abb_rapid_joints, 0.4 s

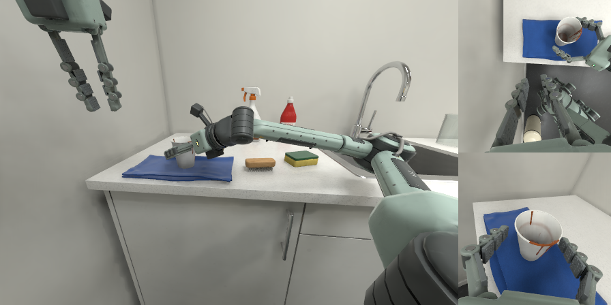R joints 97 77 -79 134 -128 59 58, 584 -241 62, 89 16 -42, 17 -98 0, 105. L joints 132 6 -90 61 -61 101 -149, 542 -67 217, 21 -12 -97, -49 -87 0, 28. Torso joints 230. Camera 140 -59 221, 73 -60 -34, -63 -77 0
T_ROB_R: MoveAbsJ [97.0,77.2,-79.4,133.8,-128.1,59.3,58.0], vmax, fine, tool0;
T_ROB_R: g_MoveTo 104.6;
T_ROB_L: MoveAbsJ [132.1,5.8,-89.6,61.5,-61.3,100.9,-148.5], vmax, fine, tool0;
T_ROB_L: g_MoveTo 27.9;
Set_torso [230.0];

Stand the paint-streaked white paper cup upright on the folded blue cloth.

T_ROB_R: MoveAbsJ [103.5,77.4,-74.0,133.1,-113.3,67.8,51.5], vmax, fine, tool0;
